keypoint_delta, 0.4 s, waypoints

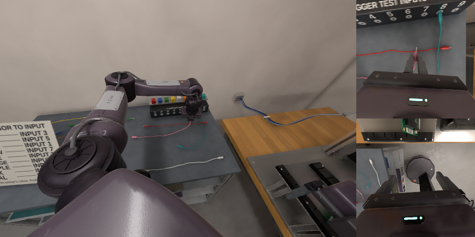R 299 346 13, 0 100 0, 24 0 -97, 110. L 78 549 533, 3 94 33, 100 0 -7, 11. Base. Head 42 45. Camera 1438, 0 71 70, 100 0 0

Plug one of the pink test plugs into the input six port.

R500500500 L502521552471500506492500495 B500500500
